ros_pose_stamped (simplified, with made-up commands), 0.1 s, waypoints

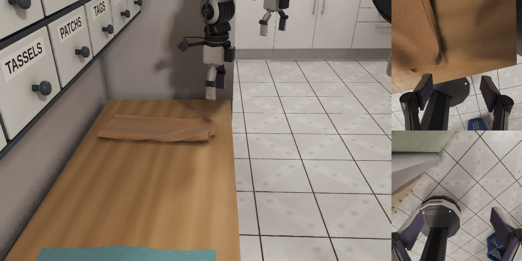R 679 -249 999, 0 0 -100, 0 -100 0, 96. L 550 167 938, 1 1 -100, 46 -89 0, 72. Camera -99 808 1326, 66 -57 -49, -67 -75 -2
right_pose: {position: {x: 0.6793, y: -0.2495, z: 0.9985}, orientation: {x: -1.000, y: 0.000, z: 0.002, w: 0.000}}
right_gripper: {position: 0.0960}
left_pose: {position: {x: 0.5496, y: 0.1675, z: 0.9377}, orientation: {x: -0.972, y: -0.236, z: -0.005, w: 0.003}}
left_gripper: {position: 0.0723}

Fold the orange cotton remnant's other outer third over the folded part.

right_pose: {position: {x: 0.6793, y: -0.2494, z: 0.9987}, orientation: {x: -1.000, y: 0.000, z: 0.001, w: 0.000}}
left_pose: {position: {x: 0.5501, y: 0.1688, z: 0.9902}, orientation: {x: -0.971, y: -0.239, z: -0.006, w: 0.002}}
left_gripper: {position: 0.0960}
